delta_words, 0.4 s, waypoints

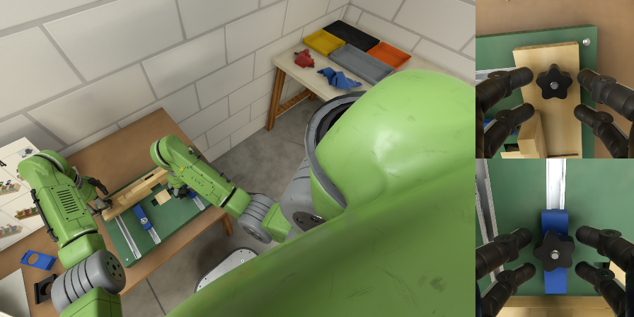R -188 737 302, 0 100 -1, -75 0 -66, 37, tips 18 -26 147, 18 26 147, -18 27 146, -18 -26 146. L -479 712 238, 0 100 0, -54 0 84, 37, tips 18 27 147, 18 -27 147, -18 -27 146, -18 27 147. Base. Camera 818, 0 86 50, 100 0 0

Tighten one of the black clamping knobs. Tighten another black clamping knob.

R right 1 near 1 ccw 48 open 1t500500500i500500500m500500500r500500500 L right 1 ccw 51 close 1t500500500i500499500r500501500
